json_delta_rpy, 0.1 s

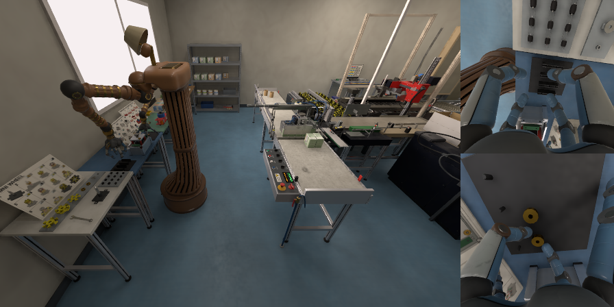R 431 -248 28, 9 6 -99, -56 83 0, 37, tips 0 -28 179, 146 0 158, 0 28 179, -146 0 158. L 387 387 196, 0 0 -100, 61 79 0, 66, tips 0 42 179, 43 0 179, 0 -43 179, -43 0 179. Base. Camera -602 1650 1101, -1 -82 -58, -100 1 0

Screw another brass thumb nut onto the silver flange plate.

{"right": {"grip": 0.18, "thumb": {"thumb_x": 0.0, "thumb_y": 2.0, "thumb_z": 0.0}, "middle": {"middle_x": -0.8, "middle_y": -2.6, "middle_z": -0.3}}}
